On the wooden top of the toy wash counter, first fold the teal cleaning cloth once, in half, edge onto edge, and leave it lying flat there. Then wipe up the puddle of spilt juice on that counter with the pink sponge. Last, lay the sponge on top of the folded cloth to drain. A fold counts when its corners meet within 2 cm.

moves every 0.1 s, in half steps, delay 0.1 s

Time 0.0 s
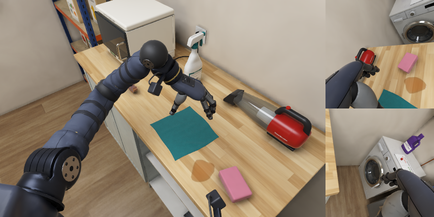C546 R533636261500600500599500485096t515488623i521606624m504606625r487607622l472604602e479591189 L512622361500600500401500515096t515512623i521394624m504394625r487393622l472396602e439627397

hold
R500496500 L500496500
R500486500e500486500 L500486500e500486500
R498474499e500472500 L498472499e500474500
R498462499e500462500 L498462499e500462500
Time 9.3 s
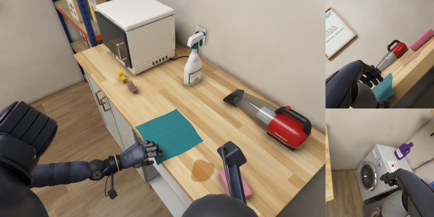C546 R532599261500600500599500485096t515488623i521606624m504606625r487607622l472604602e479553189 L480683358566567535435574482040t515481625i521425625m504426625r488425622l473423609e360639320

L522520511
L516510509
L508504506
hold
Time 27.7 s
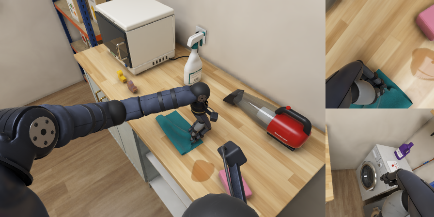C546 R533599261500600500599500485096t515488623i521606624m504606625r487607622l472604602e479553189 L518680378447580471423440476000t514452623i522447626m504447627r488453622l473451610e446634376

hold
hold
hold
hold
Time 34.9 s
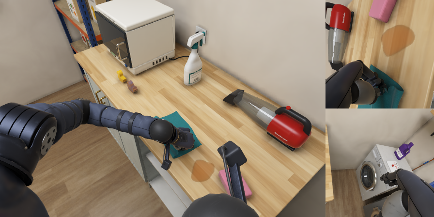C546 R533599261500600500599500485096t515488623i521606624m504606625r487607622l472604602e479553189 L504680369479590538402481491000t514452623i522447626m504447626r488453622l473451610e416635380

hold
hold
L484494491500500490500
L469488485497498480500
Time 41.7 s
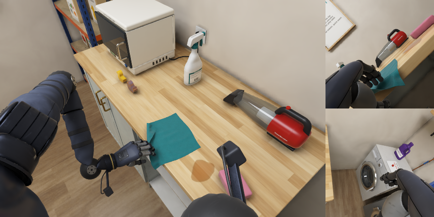C546 R532599261500600500599500485096t515488623i521606624m504606625r487607622l472604602e479553189 L472686362557574536430567475040t515481624i521426626m504426625r488425622l472423609e404613392

L468504544e504488505
L470500545501498498500e511472513
L470500545
L470500545
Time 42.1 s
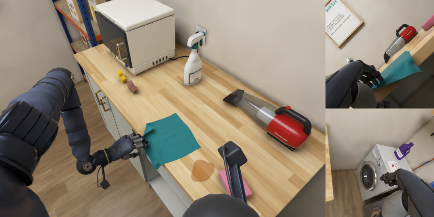C546 R533599261500600500599500485096t515488623i521606624m504606625r487607622l472604602e479553189 L464687373558570542435571473040t515481624i521426626m504426625r488425622l472423609e403610393

L470500548
L471500546e522476511
L473500547e532480511
L474500546e530480510
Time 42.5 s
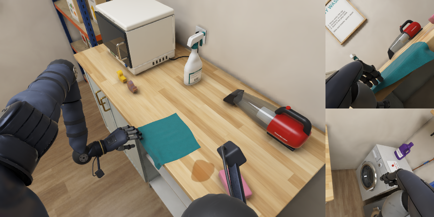C546 R532599261500600500599500485096t515488623i521606624m504606625r487607622l472604602e479553189 L458687383558570542435571473040t515481624i521426626m504426625r488425622l472423609e406604395

L476500540e525486506
L479500532e515492503
L490498517e506496502
L496500505e502498501
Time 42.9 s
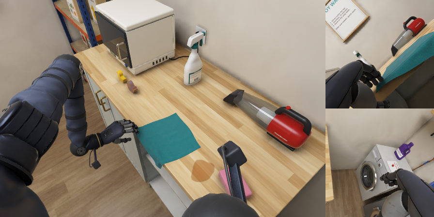C546 R533599262500600500599500485096t515488623i521606624m504606625r487607622l472604602e479553189 L453688391558570542435571473040t515481624i521426626m504426625r488425622l472423609e412600397

hold
hold
hold
hold
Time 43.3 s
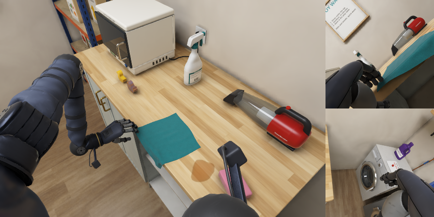C546 R533599261500600500599500485096t515488623i521606624m504606625r487607622l472604602e479553189 L453688392558570542435571473040t515481624i521426626m504426625r488425622l472423609e412600397

hold
hold
hold
hold
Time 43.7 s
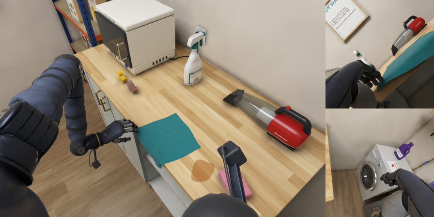C546 R533599261500600500599500485096t515488623i521606624m504606625r487607622l472604602e479553189 L453688392558570542435571473040t515481624i521426626m504426625r488425622l472423609e412600397

hold
L517496507494504491500
L532494514489506485500
L533494512488506486500
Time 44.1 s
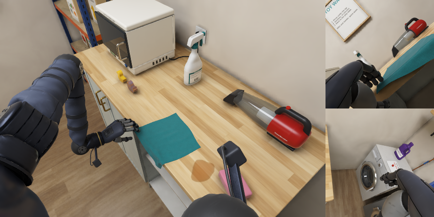C546 R532599261500600500599500485096t515488623i521606624m504606625r487607622l472604602e479553189 L456687393562568539437573472040t515481624i521426626m504426625r488425622l472423609e412600397

L524496508491506489500
L512498504
hold
L498498499498500499500
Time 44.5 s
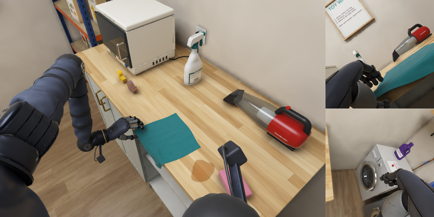C546 R533599262500600500599500485096t515488623i521606624m504606625r487607622l472604602e479553189 L460686394567566533441575470040t515481624i521426626m504426625r488425622l472423609e414600397

hold
hold
L498498499502500501500t500496500i500505500m500504500r500504500l500505500
L497496498502502501500t500495500i500506500m500505500r500505500l500506500
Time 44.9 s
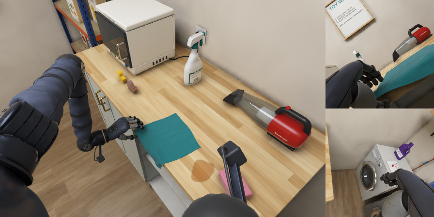C546 R533599261500600500599500485096t515488623i521606624m504606625r487607622l472604602e479553189 L460686394568566533442575469040t515481624i521426626m504426625r488425622l472423609e414600397

L496496499i500506500r500505500l500506500
L496496499t500496500i500506500m500505500r500505500l500505500
L495496496t500497500i500506500m500505500r500505500l500505500
L495496496t500497500i500506500m500505500r500505500l500505500
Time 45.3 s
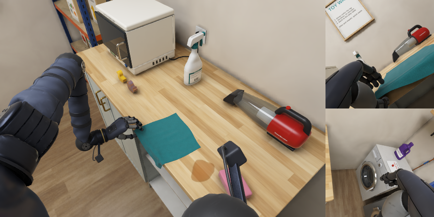C546 R533599261500600500599500485096t515488623i521606624m504606625r487607622l472604602e479553189 L459685394567566533441575470029t515476624i521432626m504431625r488430622l472430609e414599397

L495496496t500496500i500506500m500505500r500505500l500505500
Lt500496500i500506500m500505500r500505500l500505500e507500500
L496498499t500496500i500506500m500505500r500505500l500505500
L496498499t500496500i500506500m500505500r500505500l500505500
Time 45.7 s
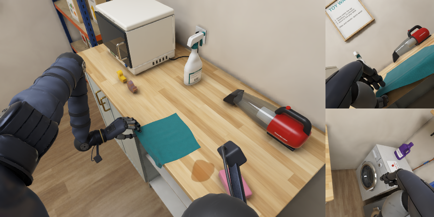C546 R533599261500600500599500485096t515488623i521606624m504606625r487607622l472604602e479553189 L458685393567566533441575470018t515472624i521440626m504437625r488437622l472436609e415599398

L494500498t500496500i500507499m500505500r500505500l501505500e506504499
L497500498t500496500i500507499m500505500r500505500l501505500
Lt500495500i500506499m500505500r500505500l500505500
L498500499t500495500i500504500m500505500r500505500l500505500
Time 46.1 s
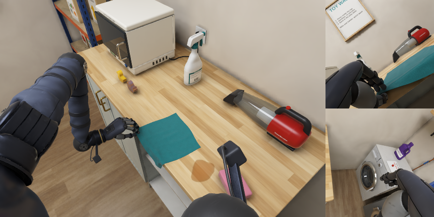C546 R533599261500600500599500485096t515488623i521606624m504606625r487607622l472604602e479553189 L457685393568566533441575470006t515467624i521448625m504444625r488443622l473443609e416599398

Lt500495500i500504499m500505500r500505500l500505500
Lt500495500m500505500r500505500l500505500
Lt500494500m500506500r500505500l500505500
Lt500493499r500504500
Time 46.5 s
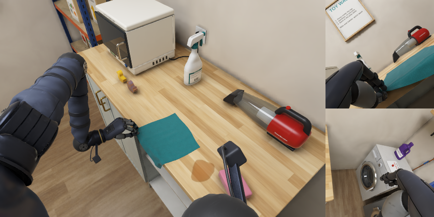C546 R533599261500600500599500485096t515488623i521606624m504606625r487607622l472604602e479553189 L457684393568566533441575470000t515463625i522450625m503449626r488449622l472449609e416599398

Lt500492499m501502499
Lt500494499i499501500m501504498
Lt502483494i498508497m501507496
Lt503471486i498516493m501511494
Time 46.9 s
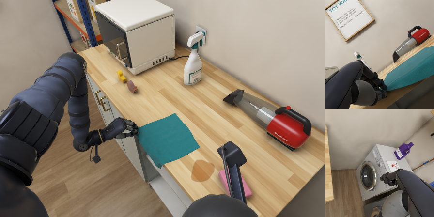C546 R533599261500600500599500485096t515488623i521606624m504606625r487607622l472604602e479553189 L457684393568566533441575470000t515461625i521448626m504449627r488453622l472452609e416599398

Lt505463480i498521490m501514493
hold
hold
hold
